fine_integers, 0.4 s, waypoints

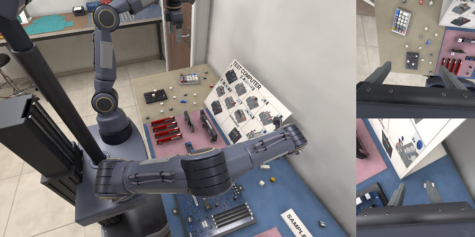R 630 -238 110, 14 33 -93, 91 -40 -1, 47. L 460 360 372, 0 0 -100, 0 -100 0, 110. Base. Camera 189 -512 770, 20 64 -74, 95 -32 -2
63012,-23760,10999,-24355,-15836,-4436,4663,46022,36005,37247,-31411,-1,12,11000,0,0,0

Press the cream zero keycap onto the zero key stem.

66915,-26328,4150,-24606,-15503,-4595,4664,46058,35978,37238,-31412,0,13,11000,4,-2,0
